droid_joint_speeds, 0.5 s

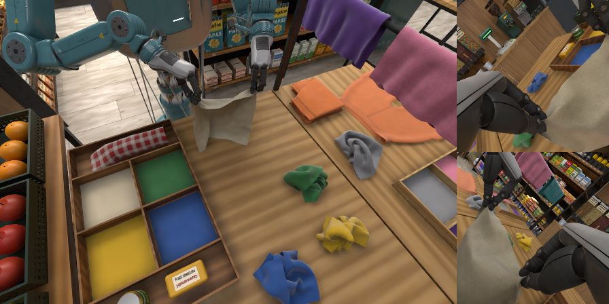R joints 41 29 -58 121 14 -62 38, 462 -12 969, 29 21 -93, 77 53 36, 0, tips 10 41 124, 21 47 124, 4 52 126. L joints 16 17 -12 124 22 -78 3, 484 170 963, 22 -8 -97, -91 35 -24, 0, tips 15 -42 126, 23 -52 126, 3 -46 125. Torso joints 353. Base. Camera 891 -125 1379, -47 25 -85, 42 91 4

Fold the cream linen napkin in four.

[0.21, -0.26, 0.08, -0.21, -0.01, -0.28, 0.07, 1.00, 0.000, 0.000, 0.000, 0.000, 0.000, 0.000, 0.000, 0.000, 0.000, 0.14, -0.04, 0.07, 0.02, -0.11, -0.03, 0.11, 1.00, 0.000, 0.000, 0.000, 0.000, 0.000, 0.000, 0.000, 0.000, 0.000, 0.000, 0.000, 0.000, 0.000]
